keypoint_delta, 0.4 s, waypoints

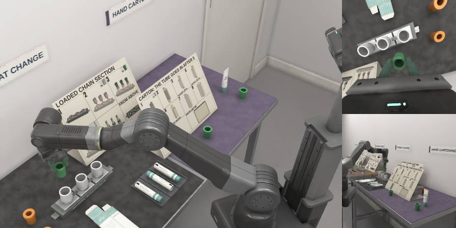R -391 1152 980, 0 100 0, -79 0 -62, 40. Base. Camera 1307, 1 67 74, 100 -2 0

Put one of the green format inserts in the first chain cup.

R521500443469500475531500523 B500500500
